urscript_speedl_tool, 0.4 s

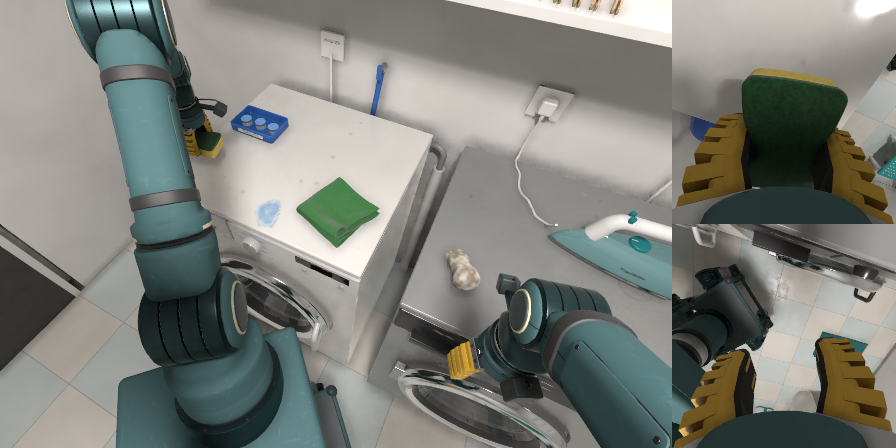R 221 517 118, 0 100 0, 100 0 -3, 51. L -343 586 676, 0 100 1, -22 1 -98, 49. Camera 687, 1 81 58, 100 -1 0

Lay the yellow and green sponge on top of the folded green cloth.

speedl(in_tool([0.000, 0.000, 0.000, 0.00, 0.00, 0.00]), a=5) # right
rq_move(109) # right
speedl(in_tool([0.006, -0.001, -0.002, 0.00, 0.01, 0.00]), a=5) # left
rq_move(120) # left
